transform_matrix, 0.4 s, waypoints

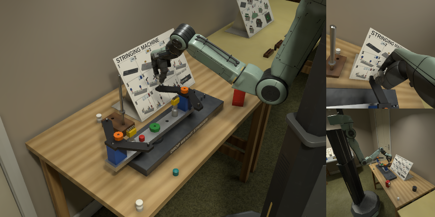R 449 373 214, 4 1 -100, 95 30 4, 3, tips 20 41 148, 21 73 150, 9 54 76, -14 51 68. Base. Camera -672 580 895, 79 -16 -59, -19 -98 1
matrix: -0.295 0.955 0.038 0.449 0.955 0.295 0.013 0.373 0.001 0.040 -0.999 0.214; gripper: 0.003; thumb: 0.020 0.041 0.148; index: 0.021 0.073 0.150; middle: 0.009 0.054 0.076; ring: -0.014 0.051 0.068
base: 0.000 0.000 0.000

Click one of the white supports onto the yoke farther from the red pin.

matrix: -0.295 0.955 0.038 0.448 0.955 0.295 0.013 0.373 0.002 0.040 -0.999 0.209; gripper: 0.000; thumb: 0.022 0.064 0.140; index: 0.025 0.049 0.141
base: 0.000 0.000 0.001
